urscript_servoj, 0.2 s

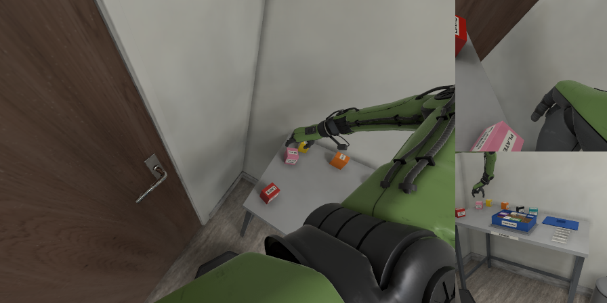R joints -51 102 78 34 49, 420 -520 114, 22 -15 -96, 56 83 0, 43, tips 15 7 124, 15 87 125, 6 43 74, -10 40 66. Torso joints 761. Base. Head -25 52. Camera 118 -32 689, 56 -26 -79, -42 -91 0
servoj([-0.8923, 1.7874, 1.3684, 0.6004, 0.8593])
rq_move(140)
set_thumb([0.015, 0.007, 0.124])
set_index([0.015, 0.087, 0.125])
set_middle([0.006, 0.043, 0.074])
set_ring([-0.010, 0.040, 0.066])
set_torso([0.761])
set_base([0.000, 0.000, 0.0000])
set_head([-0.4376, 0.9090])

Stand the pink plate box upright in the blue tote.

servoj([-0.8908, 1.7874, 1.3656, 0.6058, 0.8600])
set_torso([0.757])
set_base([0.000, 0.000, -0.0001])
